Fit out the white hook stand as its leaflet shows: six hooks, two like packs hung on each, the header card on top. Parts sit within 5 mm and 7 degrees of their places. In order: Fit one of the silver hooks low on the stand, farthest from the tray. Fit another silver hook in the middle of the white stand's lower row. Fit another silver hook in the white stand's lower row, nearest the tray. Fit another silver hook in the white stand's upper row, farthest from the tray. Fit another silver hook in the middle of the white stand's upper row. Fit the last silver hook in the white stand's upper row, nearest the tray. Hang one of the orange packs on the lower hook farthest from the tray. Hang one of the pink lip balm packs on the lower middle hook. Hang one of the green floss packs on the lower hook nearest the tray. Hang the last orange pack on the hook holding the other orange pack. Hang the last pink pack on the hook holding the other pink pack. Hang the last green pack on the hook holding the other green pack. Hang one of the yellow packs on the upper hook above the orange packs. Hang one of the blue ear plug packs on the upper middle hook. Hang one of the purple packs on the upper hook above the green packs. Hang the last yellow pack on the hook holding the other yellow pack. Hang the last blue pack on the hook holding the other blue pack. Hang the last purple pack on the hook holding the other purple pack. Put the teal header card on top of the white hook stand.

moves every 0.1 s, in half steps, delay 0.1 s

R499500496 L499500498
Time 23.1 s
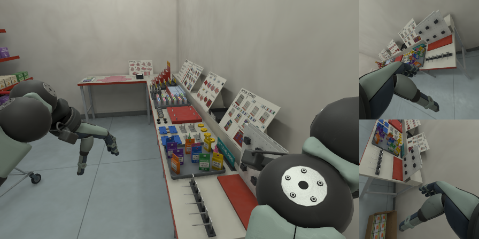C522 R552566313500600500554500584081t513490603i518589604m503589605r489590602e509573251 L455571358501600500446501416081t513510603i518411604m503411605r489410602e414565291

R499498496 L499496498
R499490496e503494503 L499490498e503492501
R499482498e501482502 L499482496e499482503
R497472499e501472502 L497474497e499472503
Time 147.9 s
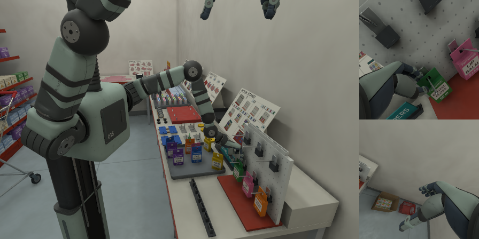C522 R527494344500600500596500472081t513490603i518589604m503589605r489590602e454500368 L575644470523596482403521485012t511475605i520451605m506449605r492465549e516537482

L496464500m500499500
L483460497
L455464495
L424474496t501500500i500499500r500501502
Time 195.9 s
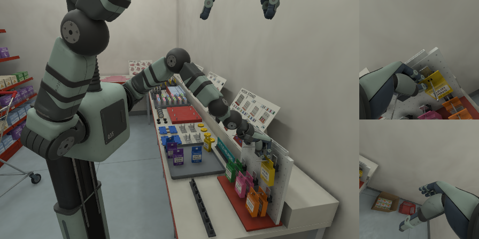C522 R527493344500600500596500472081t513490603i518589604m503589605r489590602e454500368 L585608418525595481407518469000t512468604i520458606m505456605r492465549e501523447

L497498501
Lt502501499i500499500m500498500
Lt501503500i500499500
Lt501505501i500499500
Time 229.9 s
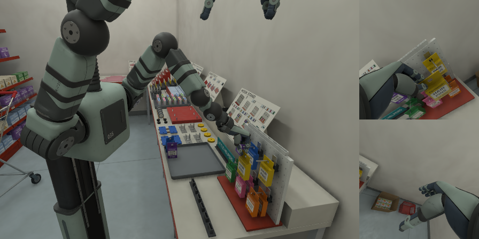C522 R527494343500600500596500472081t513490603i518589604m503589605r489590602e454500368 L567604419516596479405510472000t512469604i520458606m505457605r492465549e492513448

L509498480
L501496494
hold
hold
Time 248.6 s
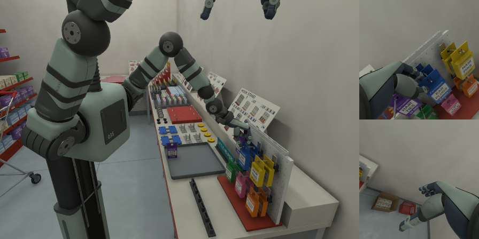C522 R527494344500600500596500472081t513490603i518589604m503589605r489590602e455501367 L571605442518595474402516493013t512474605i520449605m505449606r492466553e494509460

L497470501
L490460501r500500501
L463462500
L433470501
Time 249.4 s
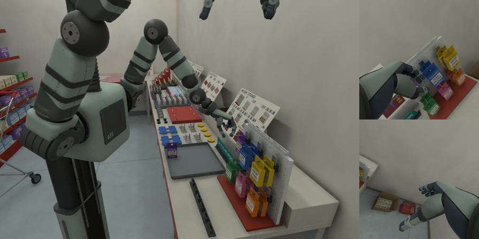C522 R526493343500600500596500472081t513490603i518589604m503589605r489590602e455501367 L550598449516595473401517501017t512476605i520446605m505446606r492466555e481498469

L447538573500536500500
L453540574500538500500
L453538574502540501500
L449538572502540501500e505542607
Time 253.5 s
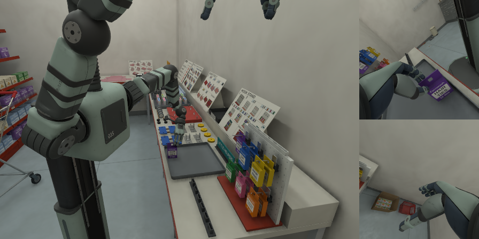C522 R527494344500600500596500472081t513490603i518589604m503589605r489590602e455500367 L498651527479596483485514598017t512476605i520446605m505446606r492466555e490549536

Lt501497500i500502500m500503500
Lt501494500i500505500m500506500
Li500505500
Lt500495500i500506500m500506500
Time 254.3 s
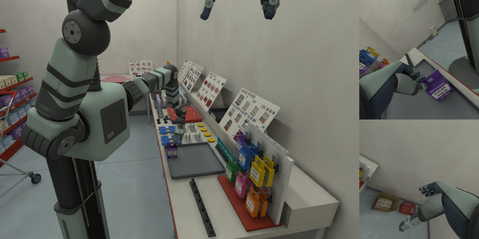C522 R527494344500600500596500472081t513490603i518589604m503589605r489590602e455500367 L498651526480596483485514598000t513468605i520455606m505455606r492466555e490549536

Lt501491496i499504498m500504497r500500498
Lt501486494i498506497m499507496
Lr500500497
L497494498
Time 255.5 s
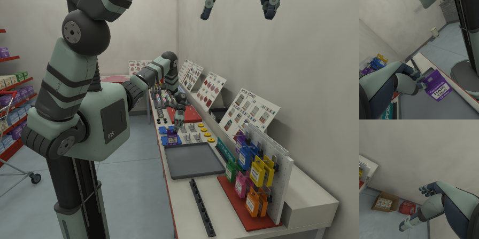C522 R527494344500600500596500472081t513490603i518589604m503589605r489590602e455500367 L499624525481597483482513598000t513467604i520455606m505456605r492465549e487526528

L551456447499450502500m500503499e493458473
L555462444501448503500e505462464
L556466442501446503500i500503499e514464452
L557468441500444500500e508462449
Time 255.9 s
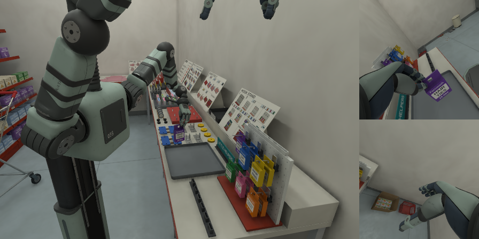C522 R527494344500600500596500472081t513490603i518589604m503589605r489590602e455500367 L511615514486596478448512585000t513467604i519455606m505456605r492465549e487517520

L554468441500446500500e501460450
L553468440500446500500
L555472440500446500500
L558478439500448500500
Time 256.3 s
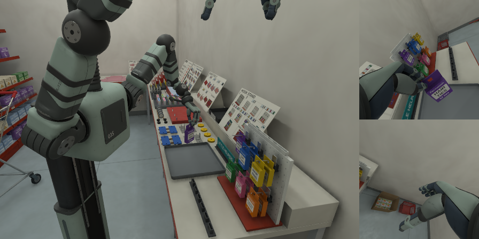C522 R527494344500600500596500472081t513490603i518589604m503589605r489590602e455500367 L523609502496596474419512557000t513467604i520456606m505456606r492465549e486509508

L559484437500452500500
L558490439499456502500
L560492440501460503500
L557494441502462501500
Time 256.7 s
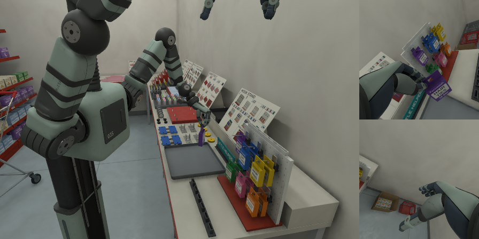C522 R527494344500600500596500472081t513490603i518589604m503589605r489590602e455500367 L537606489504596473404511526000t513467604i520456606m505456606r492465549e489504492

L556494438500462500500
L555494440500462500500
L556494442500462500500
L552494445500466500500
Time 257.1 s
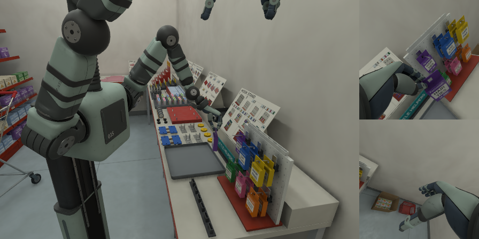C522 R527494344500600500596500472081t513490603i518589604m503589605r489590602e455500368 L551605476511597476401510499000t513467604i520456606m505456606r492465549e491504468

L542494455501472498500e491516416
L528496468501478498500
L513496485498488499500
hold
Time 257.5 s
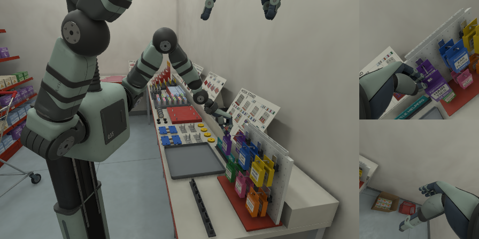C522 R527494343500600500596500472081t513490603i518589604m503589605r489590602e455500368 L559604466515596479403511480000t513467604i520456606m505456606r492465549e489507455

L498498503
L499498502
L500498500
L507500504499502497500
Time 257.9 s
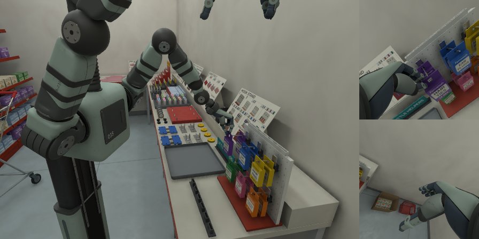C522 R527493344500600500596500472081t513490603i518589604m503589605r489590602e455500367 L560604467515596478403511480000t513467604i520456606m505456606r492465549e489507455

L515502506500502496500
L520502509500502496500
L521502507
L518506505
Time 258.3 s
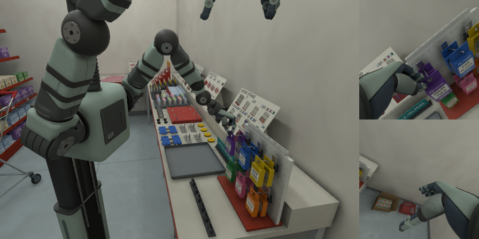C522 R527494344500600500596500472081t513490603i518589604m503589605r489590602e455500367 L564605468517596478403513481000t513467604i520456606m505456606r492465549e492508457

L514506504
L506504501
hold
hold
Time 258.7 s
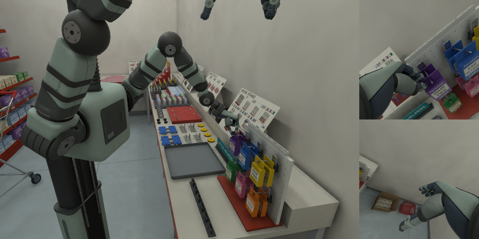C522 R527494344500600500596500472081t513490603i518589604m503589605r489590602e455500367 L567606468517596478403513481000t513467604i520456606m505456606r492465549e494510458

hold
hold
hold
hold
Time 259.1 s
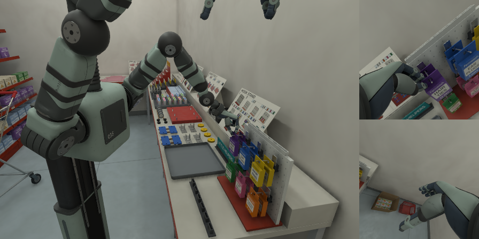C522 R527493344500600500596500472081t513490603i518589604m503589605r489590602e455500367 L566606468518596478403513481000t513467604i520456606m505456606r492465549e494510458

hold
L496498502t501501500i500499500m500499500
Lt502501500
Lt502501500i500499500m501499500
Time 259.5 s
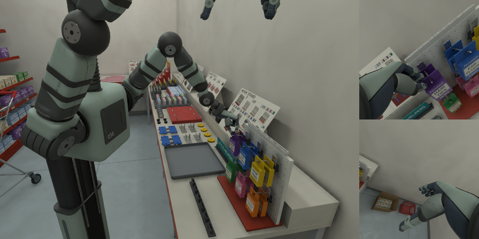C522 R527494344500600500596500472081t513490603i518589604m503589605r489590602e455500367 L566606469518596478403513481000t513468604i520455606m505455606r492465549e494510458

Lt502501499i500499500m501499500
L498500499i500499500m500499500
Lt499502500i500499500m500498500
Lt498504501i500499500
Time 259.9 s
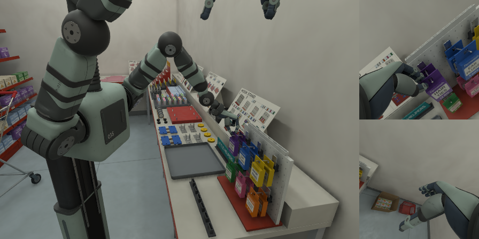C522 R527494344500600500596500472081t513490603i518589604m503589605r489590602e455500367 L566606469518596478403513481002t515469604i520454606m506454606r492465549e494510458

Lt498505501i500499500m500498500
Lt498504500i500499500
Lt499504500i500499500m500498500
Lt499503500i500499500
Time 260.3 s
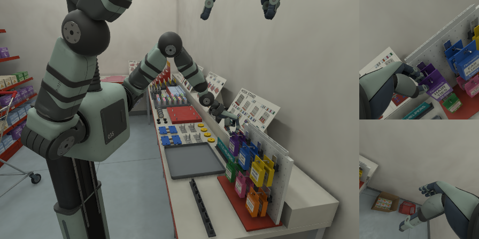C522 R527494344500600500596500472081t513490603i518589604m503589605r489590602e455500367 L566606469518596478403513481009t513474604i520452606m506452606r492465549e494510458

Li500499500
L497496501t500498500i500496500m500497500r500502506
L497490501t501500500i500494500m500495500
L497482501r500501505
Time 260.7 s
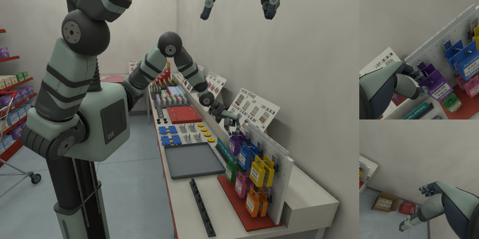C522 R527494344500600500596500472081t513490603i518589604m503589605r489590602e455500367 L566605469518596478403513481014t513475604i520449605m506448606r492466553e494509458

L496470500t500501500
L491462499
L470464496
L446470497
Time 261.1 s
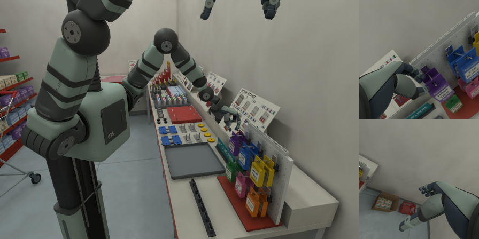C522 R527494344500600500596500472081t513490603i518589604m503589605r489590602e455500367 L564599468518596478403514481017t513475604i520446606m506446606r492466555e488505457

L426484513
L421502533
L452530555502500501500
L492554567503500502500
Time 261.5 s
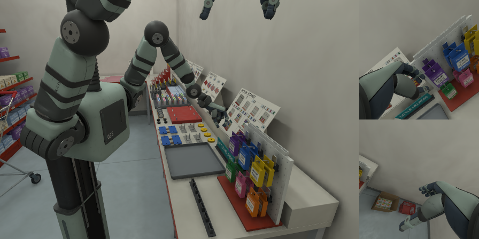C522 R526493343500600500596500472081t513490603i518589604m503589605r489590602e455500367 L550599475518596478403514481017t513475604i520446606m506446606r492466555e484501463

L520568574505500503500e576542560
L532568573506500501500e577552555
L533566572507500500500
L529564570507498500500
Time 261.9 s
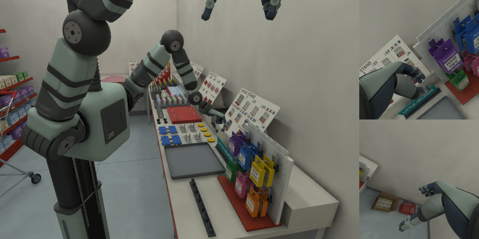C522 R528494344500600500596500472081t513490603i518589604m503589605r489590602e455500367 L556614490516597483403513482017t513475604i520446606m506446606r492466555e499511476

L527562569507498500500
L529562570509498501500
L534564570511500502500
L535564568511500502500
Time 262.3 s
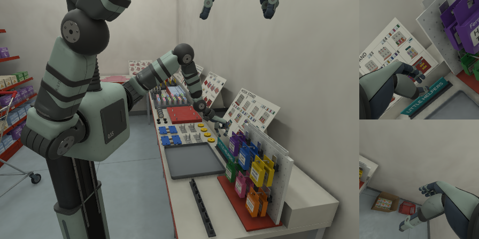C522 R527493344500600500596500472081t513490603i518589604m503589605r489590602e455500368 L563628506515598489403513482017t513475604i520446606m506446606r492466555e510525486

L534562570513498501500
L532560569513498501500
L528556564513498501500
L522552554512498500500
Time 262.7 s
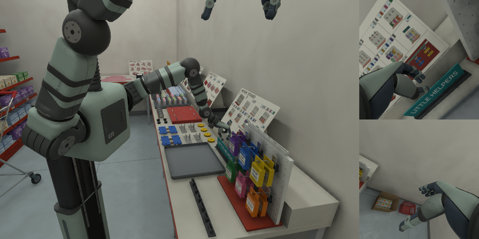C522 R527494344500600500596500472081t513490603i518589604m503589605r489590602e455500368 L571642521514599498403513482017t513475604i520446606m506446606r492466555e515540493

L513546533509500501500
L505536515
L501520503503500499500
hold
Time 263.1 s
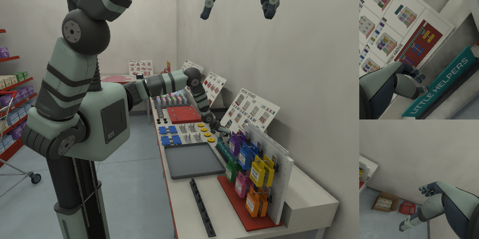C522 R527493344500600500596500472081t513490603i518589604m503589605r489590602e455500367 L573650526513599502402514483017t513475604i520446606m506446606r492466555e517548495

hold
hold
hold
hold
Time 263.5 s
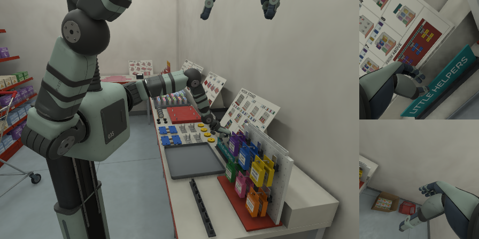C522 R527493344500600500596500472081t513490603i518589604m503589605r489590602e455500368 L573650526514599502403514483017t513475604i520446606m506446606r492466555e517548495

hold
hold
hold
L498512499t500501500i500499500m500499500
L500528500
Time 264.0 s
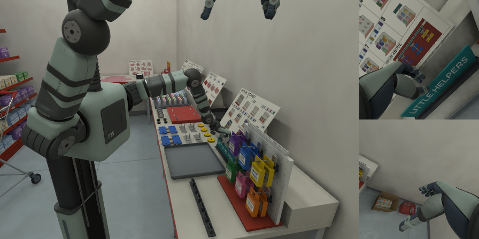C522 R527493344500600500596500472081t513490603i518589604m503589605r489590602e455500368 L573651526514599502403514483017t513476604i520446606m506446606r492466555e517549495

L500534500
L500530500
L498516499
L497504498
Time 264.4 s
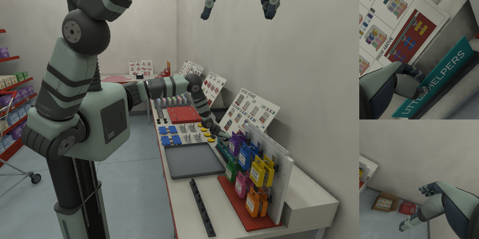C522 R527494344500600500596500472081t513490603i518589604m503589605r489590602e455500368 L574658526514599502402514483019t513476604i520445606m506445606r492466555e518555496

hold
hold
Lt500498500i500503500m500503500
Lt500495500i500506500m500506500
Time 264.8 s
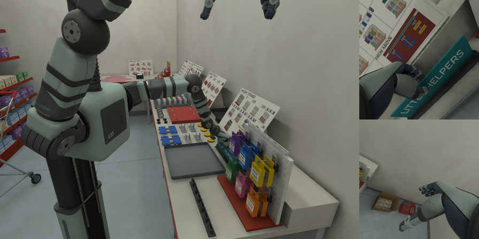C522 R527493344500600500596500472081t513490603i518589604m503589605r489590602e454500368 L574658526514599502403514483018t513476604i520445606m506445606r492466555e518555496

Li500506500m500506500
Lt500495500i500506499m500507499
Lt500496500i500506499m500507499
Lt500496500i500506500m500506500
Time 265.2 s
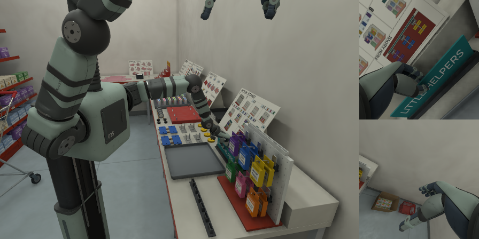C522 R527493344500600500596500472081t513490603i518589604m503589605r489590602e455500368 L574658526514599502403514483004t513470604i520453605m506454605r492466555e518555496

Lt500496500m500504500
Lt500498499i499500500m499501499
Lt500494498i499501499m499503498
Lt501489496i498503498m499505497r500500498
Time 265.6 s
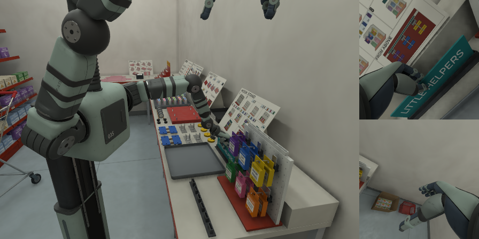C522 R527493344500600500596500472081t513490603i518589604m503589605r489590602e455500368 L574658526514599502403514483002t513469605i520455606m505456605r492466555e518555496

Lt501488496i499504498
Li499505498m499506497r500500497
hold
Lm500507497r500500498
Lr500500498
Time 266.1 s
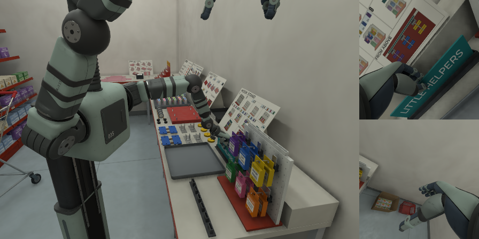C522 R527493344500600500596500472081t513490603i518589604m503589605r489590602e455500368 L574658526514599502403514483000t512468604i520456605m504456605r492466552e518555496

L498494499
L498478499r500500498
L497460498
L497446498r500499498
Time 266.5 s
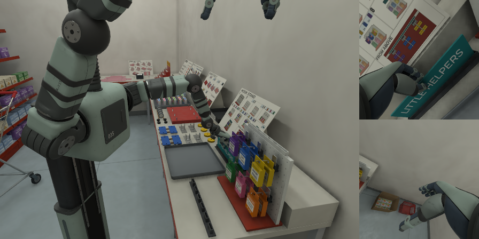C522 R527493344500600500596500472081t513490603i518589604m503589605r489590602e455500368 L574655526514599502403514483000t513468604i520456605m506456606r492466550e518552496

L497436498
L497420498
L497406498
L495398497r500499499
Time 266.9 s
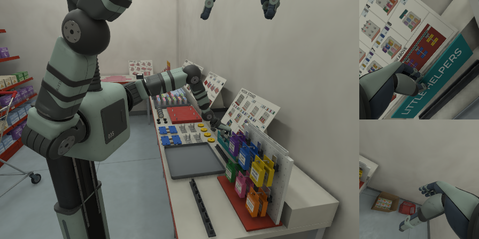C522 R527493344500600500596500472081t513490603i518589604m503589605r489590602e454500368 L573641526514599503403514482000t513468604i520456605m506456606r492465548e515538494

L495394497e473428475
L495392497
L495392497
L496390500
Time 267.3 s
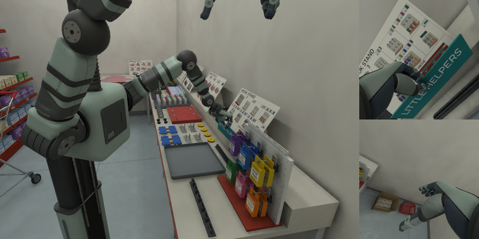C522 R527493344500600500596500472081t513490603i518589604m503589605r489590602e455500367 L573618526514599503403514483000t513468604i520456605m506456605r492464547e507522489

L496392500
L496394500
L497394498
L498392492
